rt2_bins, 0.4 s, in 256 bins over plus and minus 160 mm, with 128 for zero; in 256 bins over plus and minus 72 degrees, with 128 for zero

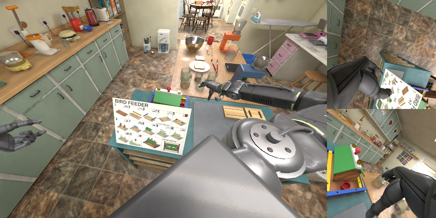R 380 -548 208, 33 -4 -94, 94 -11 33, 81, tips 13 -11 103, 18 89 104, 3 89 105, -10 90 102, -23 88 86. L 504 201 355, 22 -89 -40, 2 -41 91, 25, tips 13 -13 105, 13 -66 106, 6 -37 62, -8 -34 56, -18 -33 50. Base. Head -35 52. Camera 114 -44 689, 50 -35 -79, -57 -82 0

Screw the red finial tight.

0 109 122 107 127 120 137 0 128 128 128 128 128 128 128 128 128 128 128 128 128 128 128 128 128 128 128 128 128 175 128 128 128 128 128 128 128 128 128 128 128 128 128 128 128 128 128 128 128 128
